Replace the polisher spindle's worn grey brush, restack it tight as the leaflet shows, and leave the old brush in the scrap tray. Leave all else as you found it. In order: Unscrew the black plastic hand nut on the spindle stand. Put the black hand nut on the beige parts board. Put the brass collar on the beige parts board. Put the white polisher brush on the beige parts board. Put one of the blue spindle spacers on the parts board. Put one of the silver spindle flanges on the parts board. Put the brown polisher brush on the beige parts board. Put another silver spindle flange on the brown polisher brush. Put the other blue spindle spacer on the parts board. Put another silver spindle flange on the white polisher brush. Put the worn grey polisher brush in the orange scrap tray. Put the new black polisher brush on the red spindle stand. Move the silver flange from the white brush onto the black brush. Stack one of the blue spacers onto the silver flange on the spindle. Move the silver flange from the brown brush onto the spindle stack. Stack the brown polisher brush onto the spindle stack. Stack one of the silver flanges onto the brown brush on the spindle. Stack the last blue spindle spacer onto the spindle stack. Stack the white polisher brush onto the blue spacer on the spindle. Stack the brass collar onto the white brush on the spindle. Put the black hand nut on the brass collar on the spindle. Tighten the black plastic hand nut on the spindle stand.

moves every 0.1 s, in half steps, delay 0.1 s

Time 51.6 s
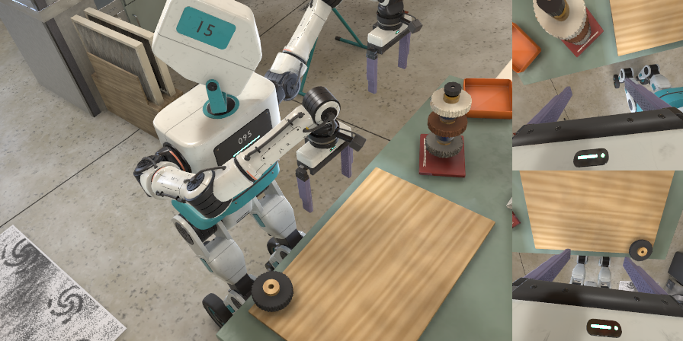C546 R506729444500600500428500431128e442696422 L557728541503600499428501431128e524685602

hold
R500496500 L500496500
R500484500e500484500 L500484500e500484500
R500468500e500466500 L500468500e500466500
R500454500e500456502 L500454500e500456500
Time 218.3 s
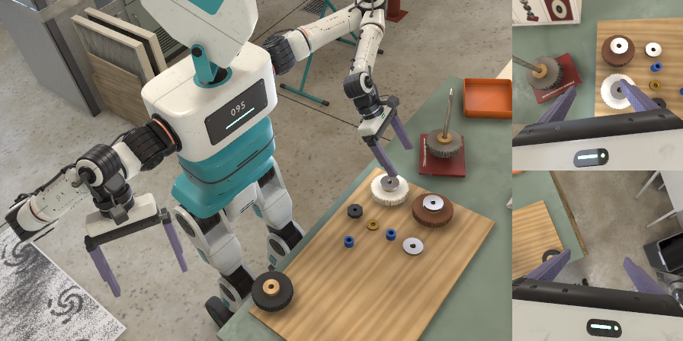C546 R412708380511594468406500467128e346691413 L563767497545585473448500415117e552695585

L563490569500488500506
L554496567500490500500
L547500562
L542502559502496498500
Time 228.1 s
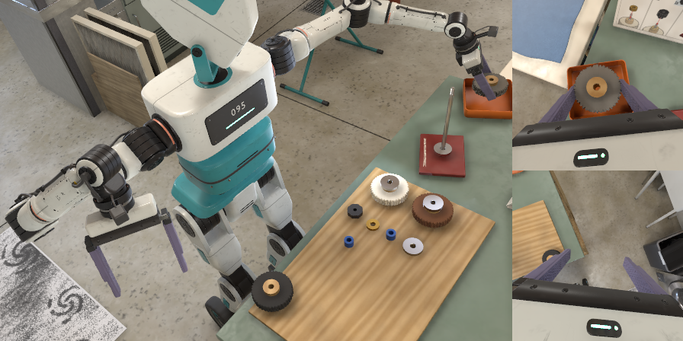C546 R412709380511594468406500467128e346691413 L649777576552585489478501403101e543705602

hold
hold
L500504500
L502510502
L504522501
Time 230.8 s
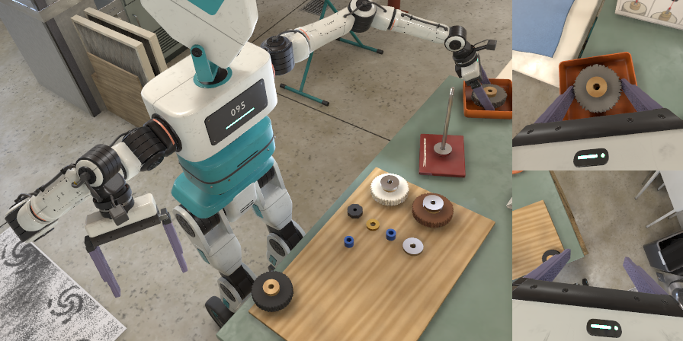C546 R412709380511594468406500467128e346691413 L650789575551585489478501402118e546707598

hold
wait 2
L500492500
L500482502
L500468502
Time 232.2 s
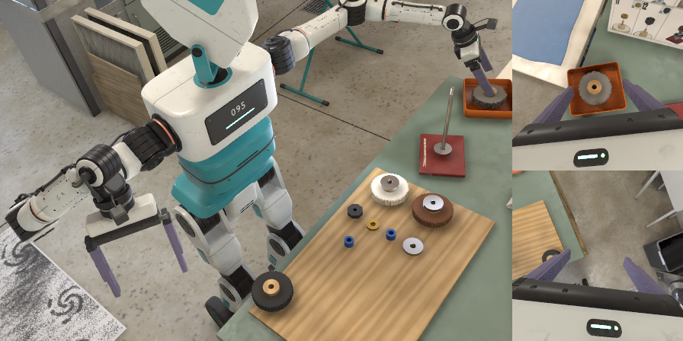C546 R412709380511594468406500467128e346691413 L644768573551585487474501403118e540705606

L427470460498518500506
L422472459498520500500e462520532
L418470459500520502500
L418470457500518502500
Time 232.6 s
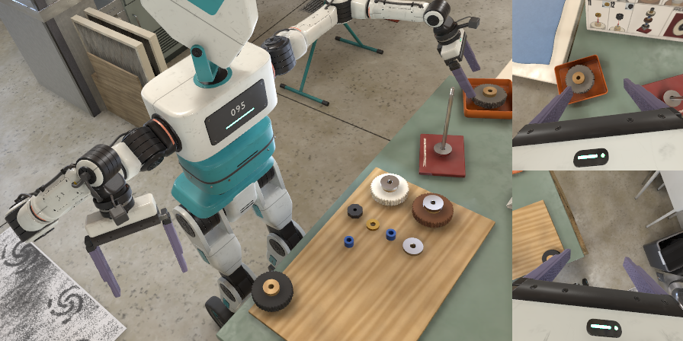C546 R412709380511594468405500467128e346691413 L628760564549585481462502408124e531708615

L420470457498518502504
L421470455498520502500
L425472452500520502500e486510509
L427478443500518502500e493510504
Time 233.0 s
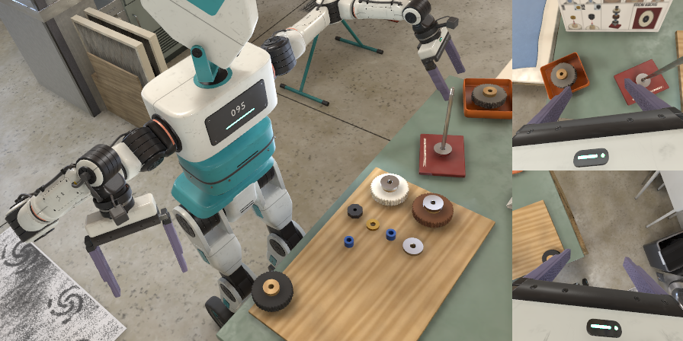C546 R412708380511594468406500467128e346691413 L611753555546585474449502414128e525710620

L430484437498516502500e500504500
L432492434498514502500e504498497
L434498434500514502500e509498494
L435494431500514502500e516492491
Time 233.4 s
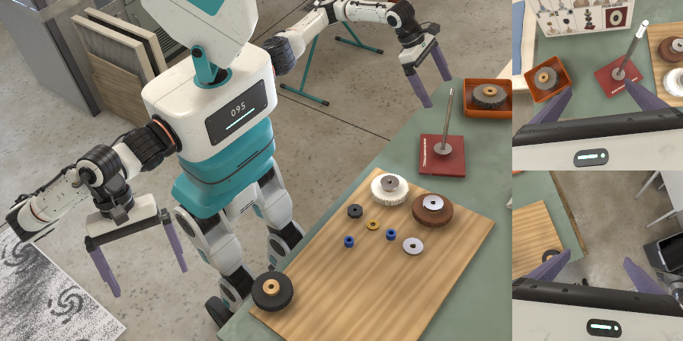C546 R412709380511594468406500467128e346691413 L595749542543585470440502420128e524712620

L431496432498514502500
L431492430498514502500
L431492432500514502500
L433494432500514502500
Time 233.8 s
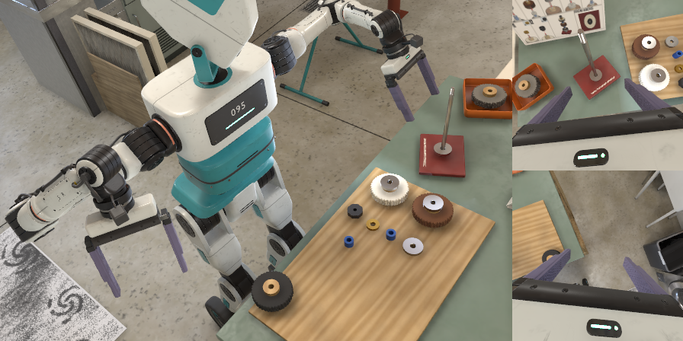C546 R412709380511594468406500467128e346691413 L580748527539585465432501427128e528710617

L437496431498514500500
L440498426498516500500
L443500422500516502500
L445500419500516502500
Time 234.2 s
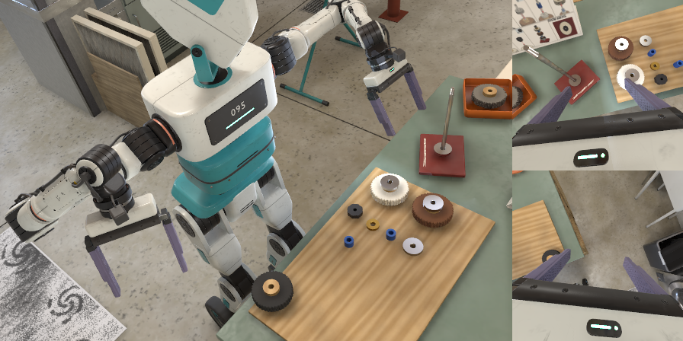C546 R412708380511594468406500467128e346691413 L566747512535585461425501434128e536705610

L446498417498516500500
L450500414498516500500e548468425
L450500414500516500500e545462418
L447502419500516500500e538470415
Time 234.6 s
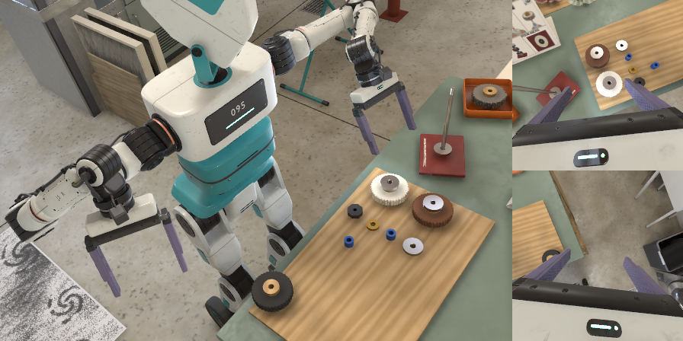C546 R412708380511594468406500467128e346691413 L554747493530585458417501444128e548699595

L442504424498516500500e530478416
L439508431498514500500
L439512439498512500500
L435516440498512500500
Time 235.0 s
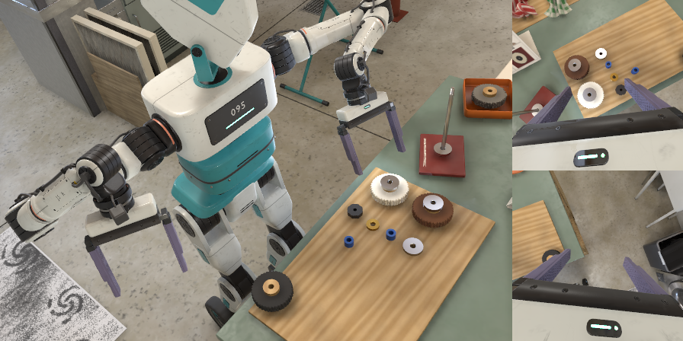C546 R412708380511594468406500467128e346691413 L542748477526585455412502453128e555693575

L432516438500512500500
L433514440500512500500e504486409
L433514440498512500500e497486413
L432514438498512500500e492492410
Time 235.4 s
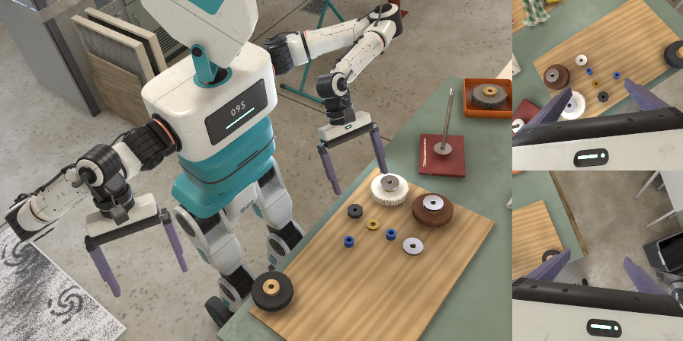C546 R412709380511594468405500467128e346691413 L527751463522586453408502461128e558690555

L430516439500512502500e485498407
L430516439500512502500e480500410
L431518441498512500500e477504415
L429514441498512500500e471504418
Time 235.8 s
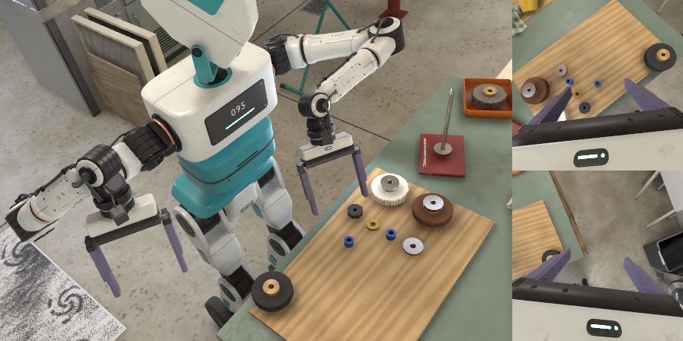C546 R412709380511594468405500467128e346691413 L512755450517586451405501469128e554689534

L427514443498512500500e465506419
L427514441498512500500e462508422
L430514437498512500500e456508425
L430516437500512500500e453512430
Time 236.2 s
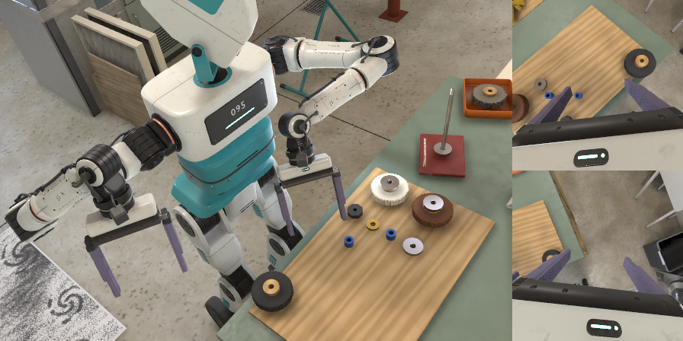C546 R412708380511594468406500467128e346691413 L496758436513585449403501478128e547690516

L430516439500512500500e450512435
L430512439498512500500e449512441
L432514438498512500500e446514444
L435520442498510500500e447518450
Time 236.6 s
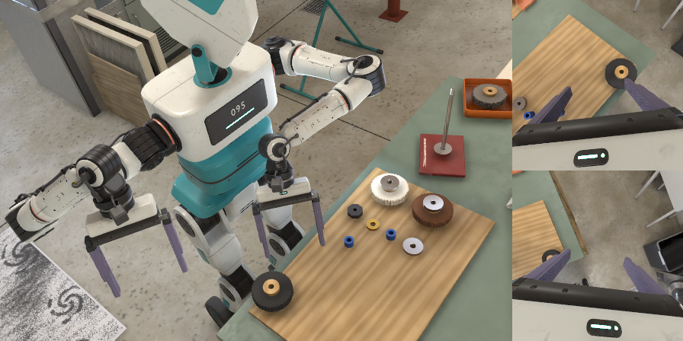C546 R412709380511594468405500467128e346691413 L480762423508586449401502486128e535692501

L440526447498510500500e448522455
L455536460e459526468
L470546473e471532477
L480550484498502500500e481530486
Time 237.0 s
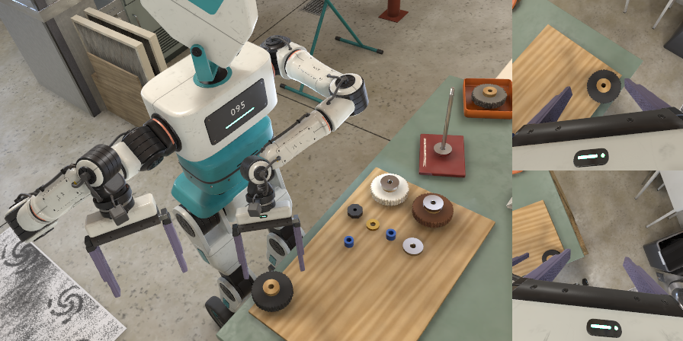C546 R412709380511594468405500467128e346691413 L467768411505585448400502493128e523697491

L488548490e486522491
Re502504498 L495546495e493524495
L500538498
L500532500
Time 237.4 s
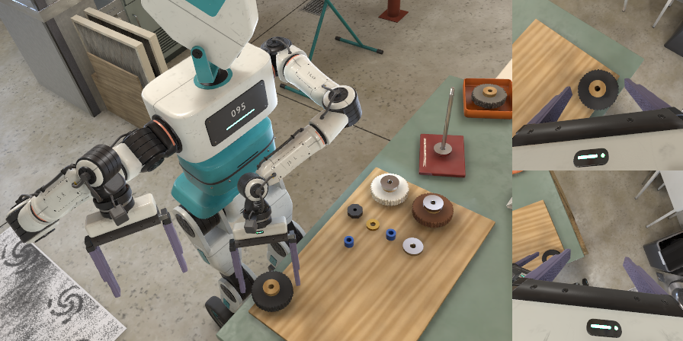C546 R412708380511594468406500467128e346691413 L464778409505585448400501493128e520703488

L502526502
L502520500
L502516500
L500512500
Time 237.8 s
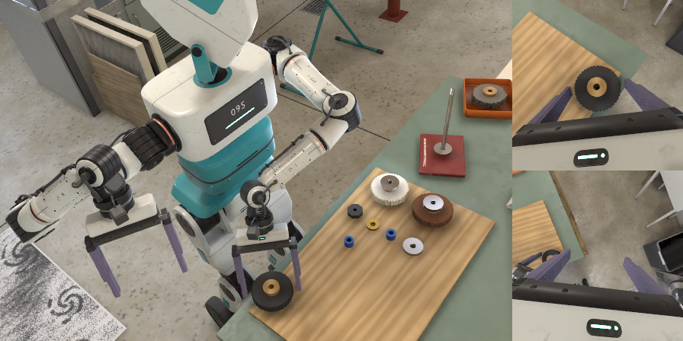C546 R412709380511594468405500467128e346691413 L464784409505585448400501494128e520707488

L500508500
hold
hold
L500500502
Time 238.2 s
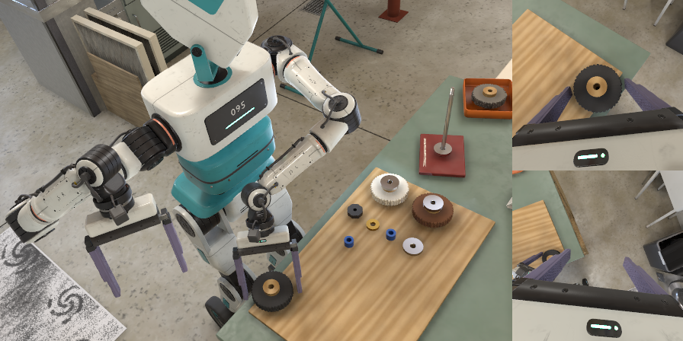C546 R412709380511594468406500467128e346691413 L464786409504585448400501494128e519708488

hold
L500500500500500500492
hold
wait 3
L500500500500500500492
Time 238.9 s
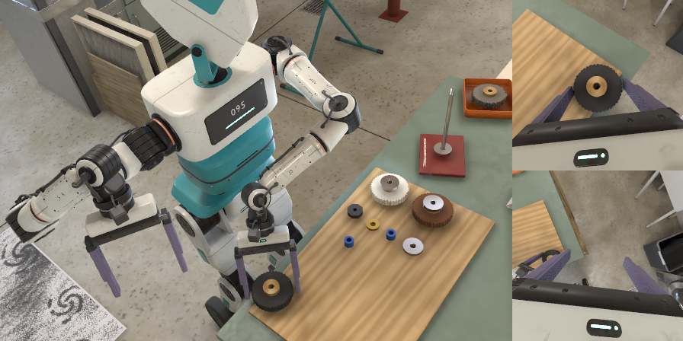C546 R412709380511594468406500467128e346691413 L464786409504585448400501494120e519708488

hold
L500500500500500500492
hold
L500500500500500500492
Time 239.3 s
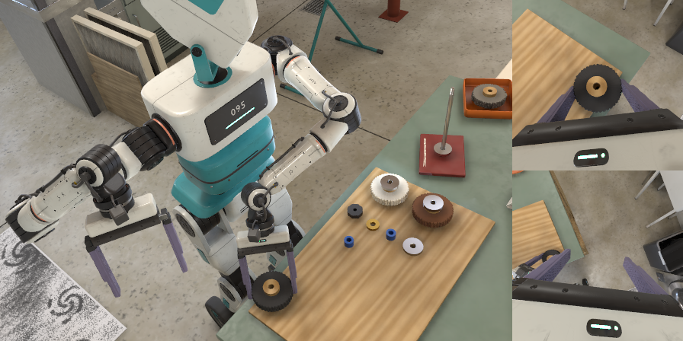C546 R412709380511594468406500467128e346691413 L464786409504585448400501494104e519708488

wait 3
L500500500500500500492
hold
hold
L500494500
L500486500
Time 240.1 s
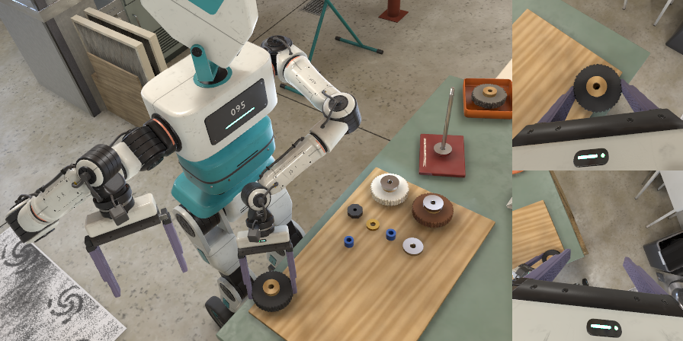C546 R412709380511594468406500467128e346691413 L464786409504585448400501494102e519708488

L502472500
L502462502
L509450504
L516444511e519462513
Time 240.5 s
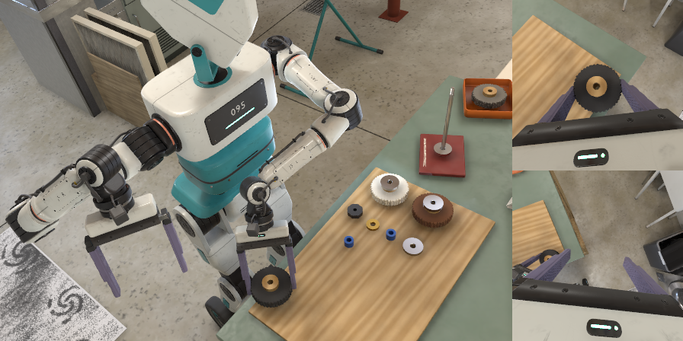C546 R412709380511594468406500467128e346691413 L465780409504585448400501494102e520705488

L526436517e529456521
L538432525e539458531
L548434533502496502500e542462536
L553440538502492500500e543464540
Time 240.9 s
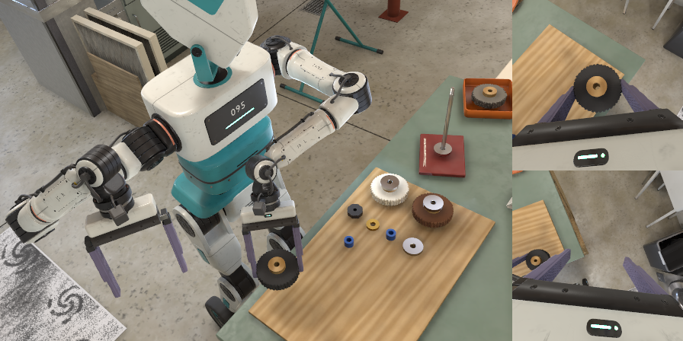C546 R412709380511594468406500467128e346691413 L472765414504585448400501493102e527697493

L560450545500488500500e544468546
L568458554500484500500
L572464555502480500500
L574466552502478500500
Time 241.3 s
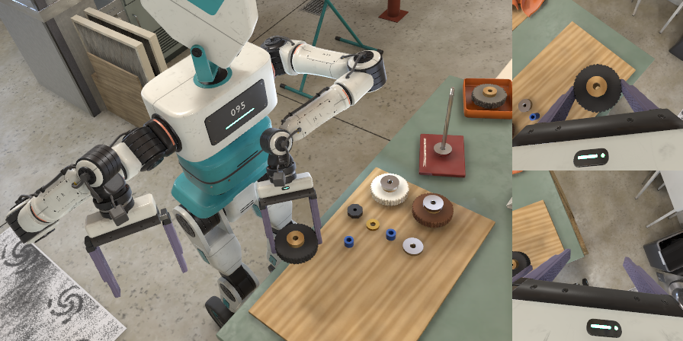C546 R412709380511594468406500467128e346692413 L485755424509585448401501483102e537690504

L574468554502478500500
L574470554500478500500e535478564
L575470556500478500500
L575470556502478500500
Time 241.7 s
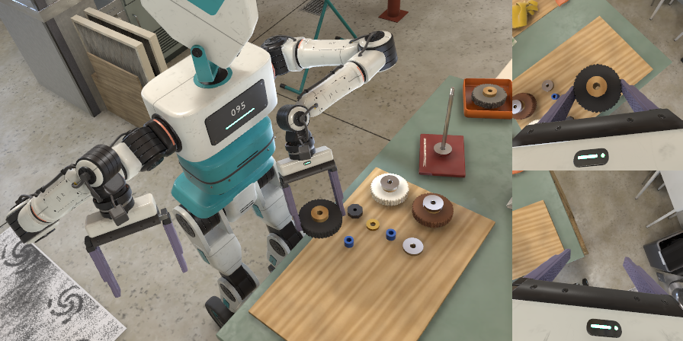C546 R412709380511594468406500467128e346692413 L502748436517585450405500467102e546686517

L573468559502478500500
L571468559502478500500
L569466559502478500500e518486570
L569466558500478498500e514486571
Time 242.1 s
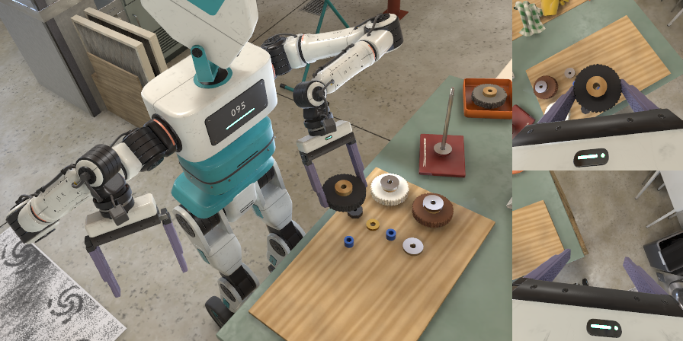C546 R412708380511594468406500467128e346692412 L518741449525585454412500453102e552683533

L569468558500478498500e512492571
L569472558502480500500e510498567
L570472555502480500500e505500566
L568472556500478500500e502502563
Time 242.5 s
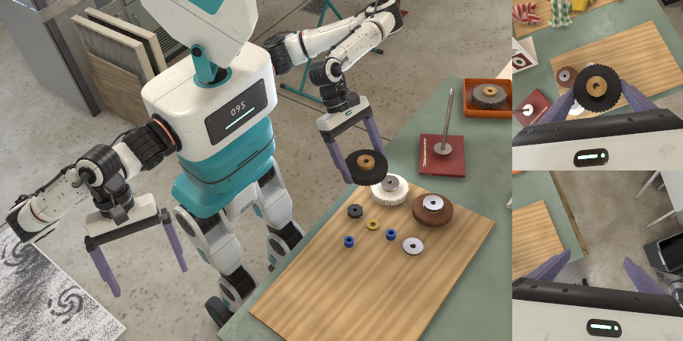C546 R412708380511594468406500467128e346691413 L533734462532585459421501439102e555682549

L566472556500478500500e500504561
L567470558502478500500e498504560
L570468561502478500500e495506558
L572468561500480498500e493508558
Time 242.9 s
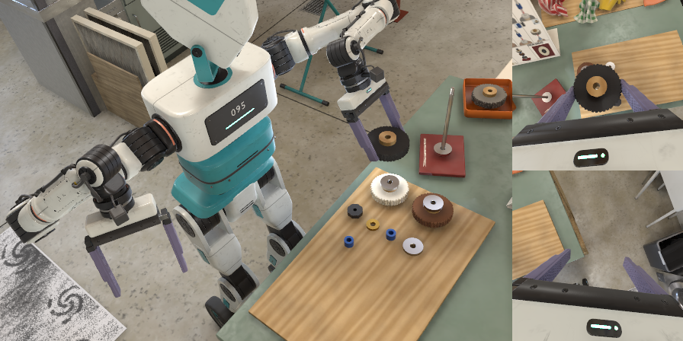C546 R412709380511594468406500467128e346692413 L548727475538586465432501427102e555683563

L573470559500480498500e492510553
L571472557502480500500e491510545
L568476556502482500500e490510543
L567480558500482498500
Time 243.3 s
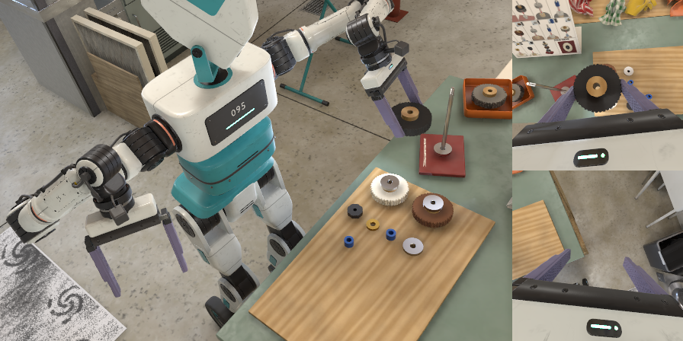C546 R412709380511594468406500467128e346692412 L564721488543586471443501418102e554685575

L568482562500482498500
L567482560500484500500
L562484555500488500500
L555486550500492498500
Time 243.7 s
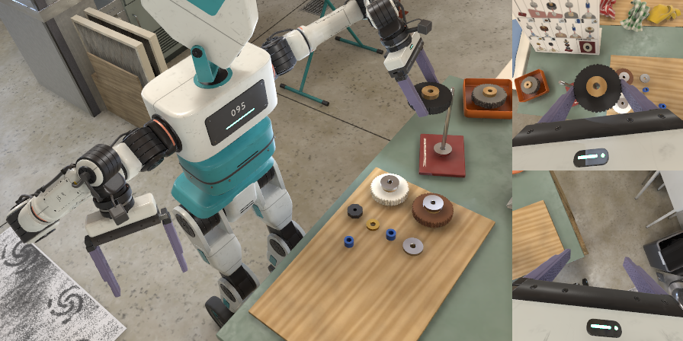C546 R412708380511594468406500467128e346692412 L579717501546586476453500411102e552689584

L550492547
L550498545
L550500545
L548500543
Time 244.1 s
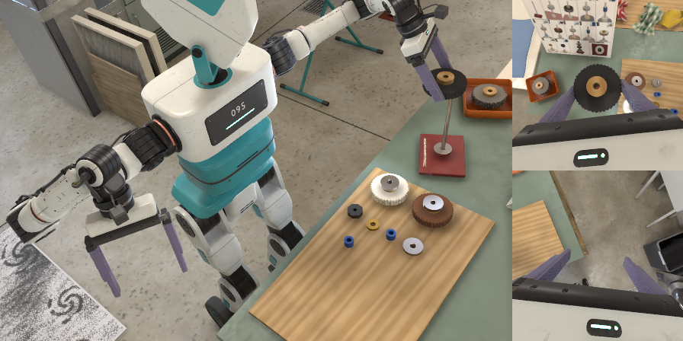C546 R412709380511594468406500467128e346692412 L590716511547585477455500410102e549692591

L538502535
L528506525
L515508513
L505512505
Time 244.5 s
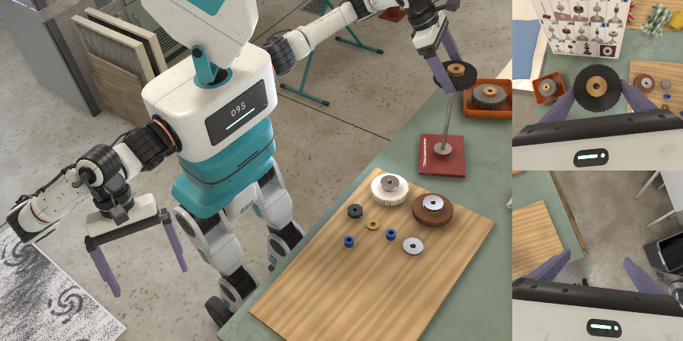C546 R412709380511594468406500467128e346692412 L598717518547585477456500410102e547695595

L500512502
L500512500
L498510500
L498506500
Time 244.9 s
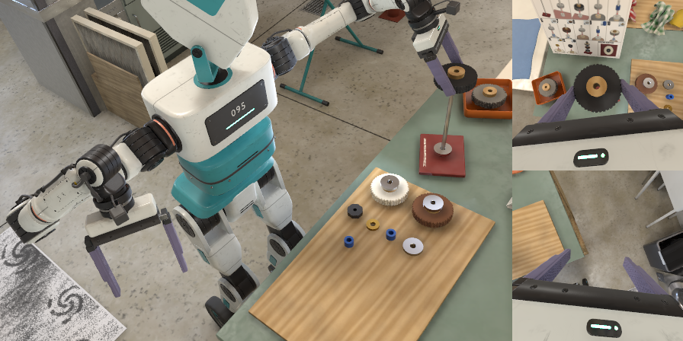C546 R412709380511594468406500467128e346692412 L598720518547585477456501410102e547697596

hold
hold
L500502500
hold
L498504500
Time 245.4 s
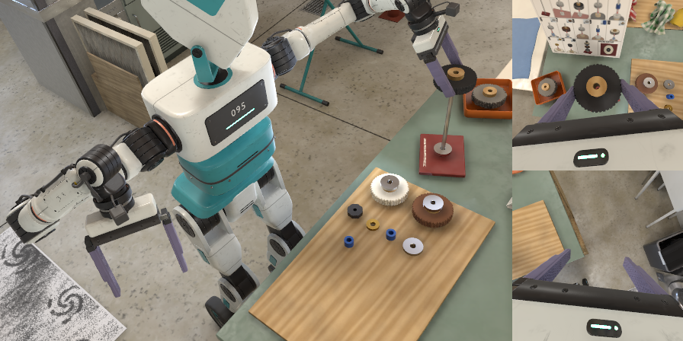C546 R412709380511594468406500467128e346692412 L598721518547585477456501410102e547697597

L498506498
L500508498
L500508500
L500508500
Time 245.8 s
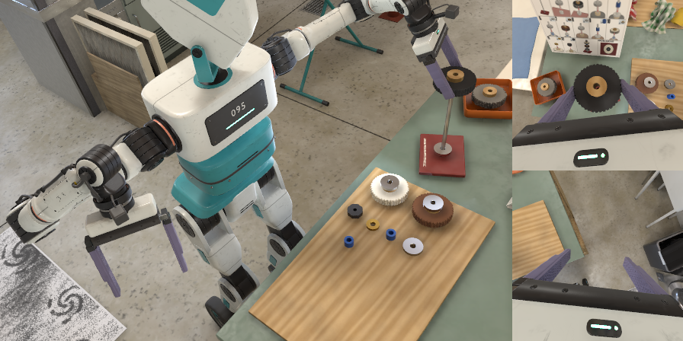C546 R412709380511594468406500467128e346692412 L598722518547585477456501410102e547697597

L500508500
L500506500
L500506500
hold
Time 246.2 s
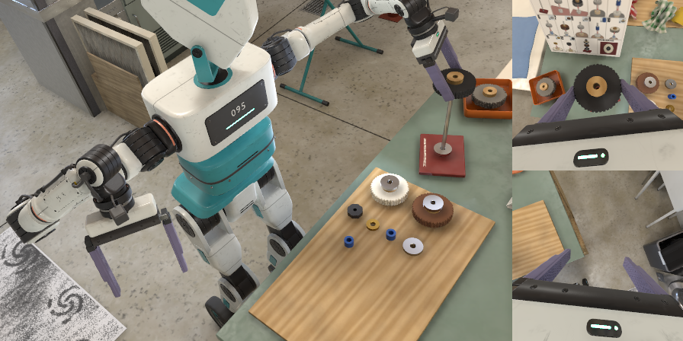C546 R412709380511594468406500467128e346692412 L598724518547585477456501410102e546698597

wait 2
L498500500
L498502500
L498506500
L500510500
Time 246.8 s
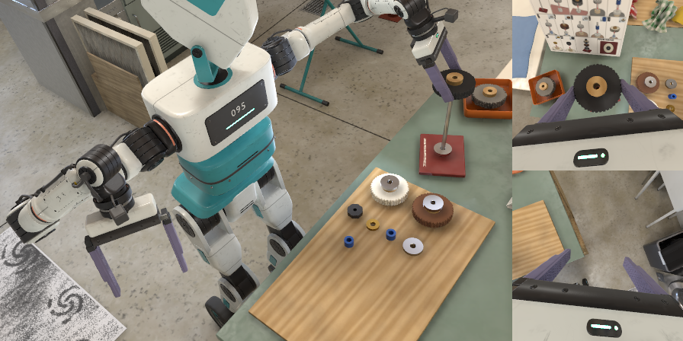C546 R412709380511594468406500467128e346692412 L598724518547585477456501410102e546698598

L500512500
L500512500
L502512500
L502514500
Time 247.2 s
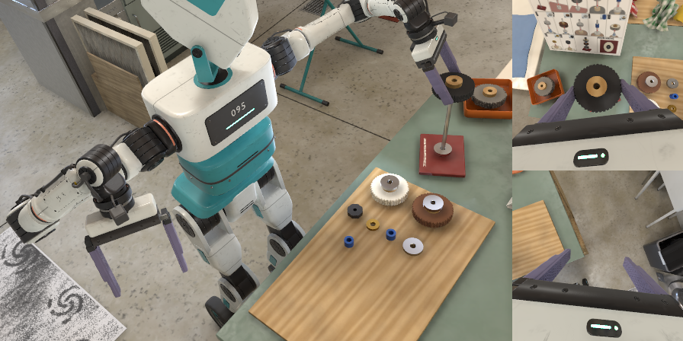C546 R412709380511594468406500467128e346692412 L598727518547585477456501410102e546699599

L500520500
L500526500
L500530500
L502532500
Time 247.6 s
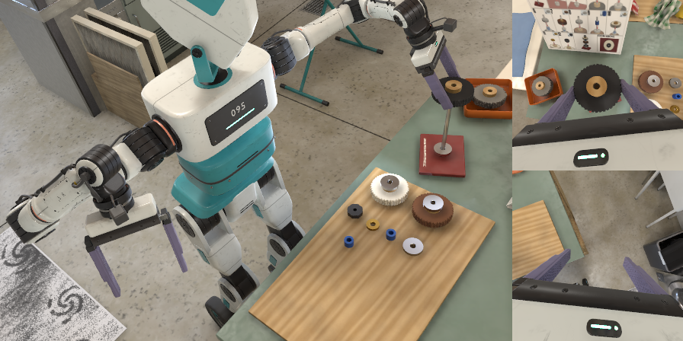C546 R412709380511594468406500467128e346692412 L598732518547585477456501410102e545700600

L500530500
L500530500
L500532500
L500530500
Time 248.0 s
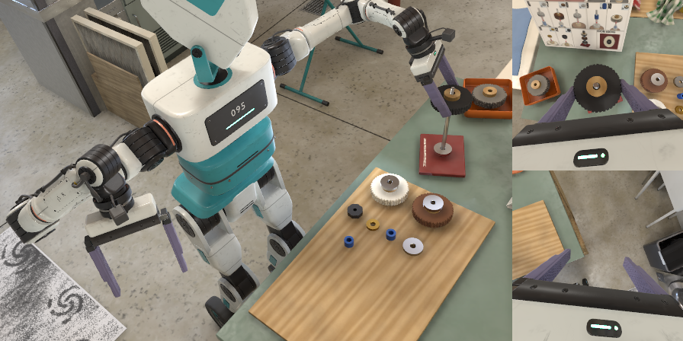C546 R412709380511594468406500467128e346692412 L598739518547585477456501410102e544702601

L500530500
L500530500
L500530500
L500528500
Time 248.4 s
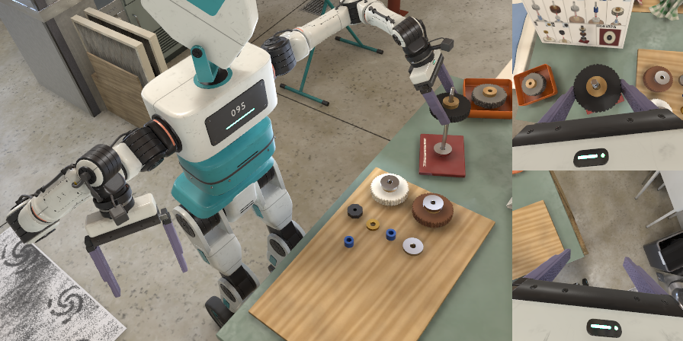C546 R412709380511594468406500467128e346692412 L598745518547585477456501410102e543703603

L500530500
L500530502
L500528502
L500530500
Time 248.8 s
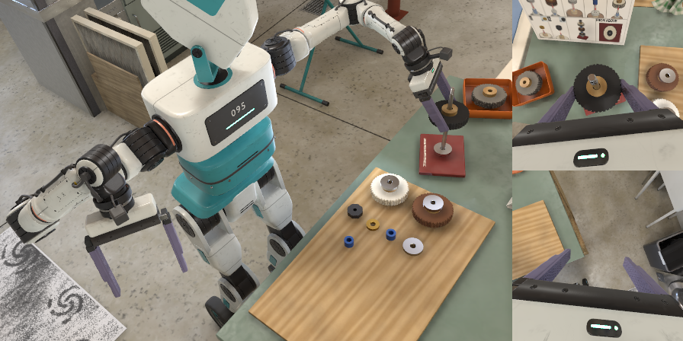C546 R412709380511594468406500467128e346692412 L598752518547585477456501410102e542704604

L502532500
L502532502
L502530502
L502532502
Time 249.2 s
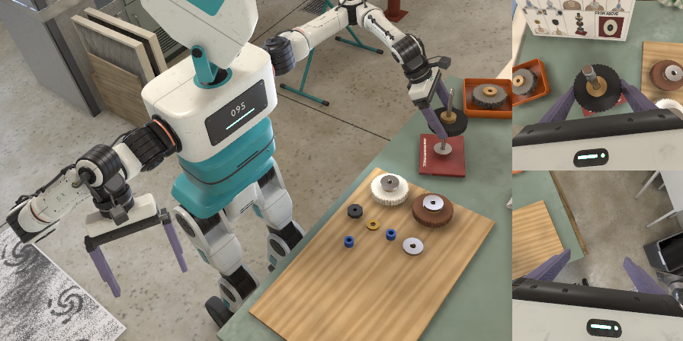C546 R412709380511594468406500467128e346692412 L598759518547585477456501410102e542705604

L502532500
L502532500
L502530500
L502532502
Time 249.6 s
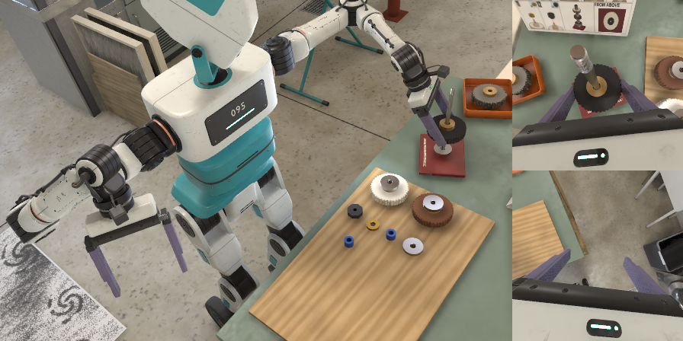C546 R412709380511594468406500467128e346692412 L598766518547585477456501410102e542705604

L502532502
L500532502
L500530502
L500528502
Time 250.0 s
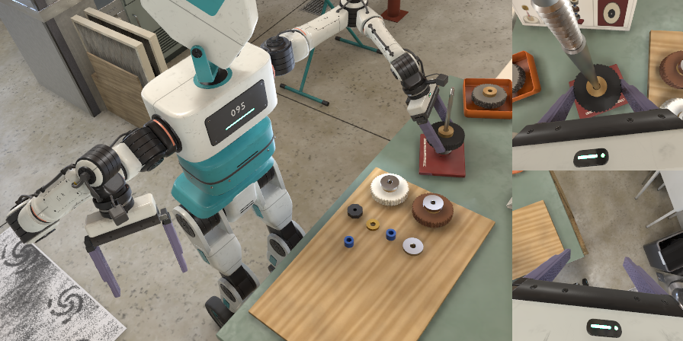C546 R412709380511594468406500467128e346692412 L598773518547585477456501410102e542706604

L500522502
L500516502
L500512502
L500510500
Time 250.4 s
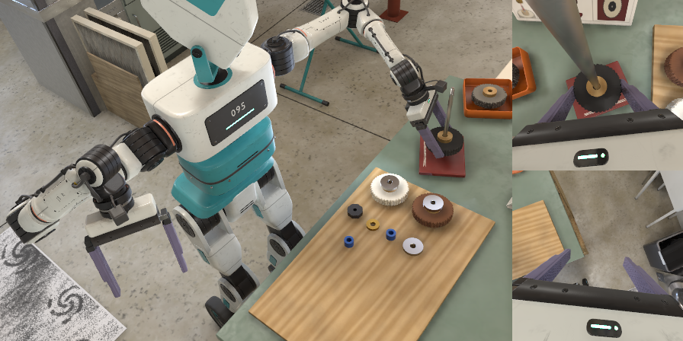C546 R412709380511594468406500467128e346692412 L598778518547585477455501410102e542706604

L500508500
L502504500
hold
hold
